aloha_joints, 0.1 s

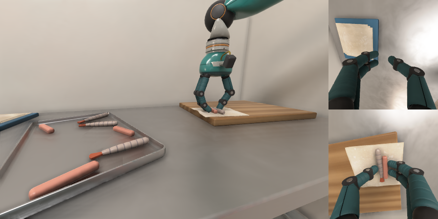R joints 141 80 -120 107 110 -70 -32, 498 -283 887, -1 -1 -100, 22 98 -1, 21, tips 0 -20 146, 12 18 146, -12 18 146. L joints 109 97 -71 118 95 -81 48, 495 322 938, 24 0 -97, -97 1 -24, 21, tips 0 20 145, 12 -18 147, -12 -18 147. Torso joints 381. Base. Head -18 12. Camera 183 -29 958, 93 -30 -21, -31 -95 0
[1.902, 1.684, -1.247, 2.056, 1.652, -1.405, 0.832, 0.17, 0.000, 0.020, 0.145, 0.012, -0.018, 0.147, -0.012, -0.018, 0.147, 2.466, 1.402, -2.088, 1.866, 1.918, -1.224, -0.567, 0.16, 0.000, -0.020, 0.146, 0.012, 0.018, 0.146, -0.012, 0.018, 0.146, 0.381, 0.000, 0.000, 0.000, -0.313, 0.209]

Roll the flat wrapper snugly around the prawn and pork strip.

[1.902, 1.684, -1.247, 2.055, 1.653, -1.406, 0.832, 0.17, 0.000, 0.020, 0.145, 0.012, -0.018, 0.146, -0.012, -0.018, 0.147, 2.460, 1.401, -2.082, 1.871, 1.913, -1.222, -0.600, 0.16, 0.000, -0.019, 0.145, 0.012, 0.018, 0.147, -0.012, 0.018, 0.146, 0.380, 0.000, 0.000, 0.000, -0.312, 0.209]
